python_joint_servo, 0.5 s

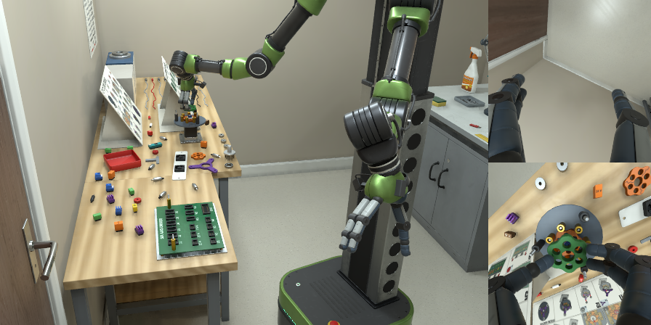R joints 43 29 64 -42 -92 -91, 438 -657 954, -3 -3 -100, 68 73 -4, 42, tips 0 -30 129, 12 30 131, -12 30 131. L joints 41 37 76 -30 -114 -46, 532 685 1109, 33 34 -88, -94 6 -33, 126, tips 0 75 145, 12 -74 147, -12 -74 147. Torso joints 767. Base. Camera 1101 1258 1654, -40 -81 -43, -90 44 1
right.servo_j([0.745, 0.498, 1.116, -0.740, -1.601, -1.595])
right.gripper.move(0.042)
right.move_thumb(0.000, -0.030, 0.129)
right.move_index(0.012, 0.030, 0.131)
right.move_middle(-0.012, 0.030, 0.131)
left.servo_j([0.716, 0.639, 1.334, -0.523, -1.987, -0.804])
left.gripper.move(0.126)
left.move_thumb(0.000, 0.075, 0.145)
left.move_index(0.012, -0.074, 0.147)
left.move_middle(-0.012, -0.074, 0.147)
torso.move(0.767)
base.move(0.000, 0.000, 0.000)

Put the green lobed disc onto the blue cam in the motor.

right.servo_j([0.746, 0.508, 1.036, -0.740, -1.546, -1.548])
right.gripper.move(0.028)
right.move_thumb(0.000, -0.024, 0.127)
right.move_index(0.012, 0.025, 0.129)
right.move_middle(-0.012, 0.025, 0.129)
